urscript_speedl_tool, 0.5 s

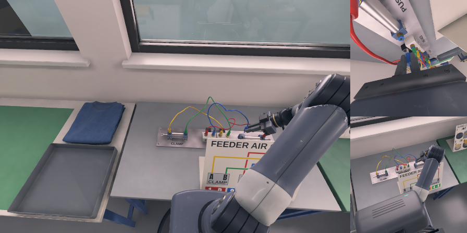R 378 653 445, -65 75 15, -35 -11 -93, 13. Base. Camera 781, 0 78 63, 100 0 0

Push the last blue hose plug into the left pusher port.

speedl(in_tool([0.034, -0.010, 0.020, 0.02, -0.07, -0.21]), a=5)
rq_move(254)
set_base([0.000, 0.000, 0.000])
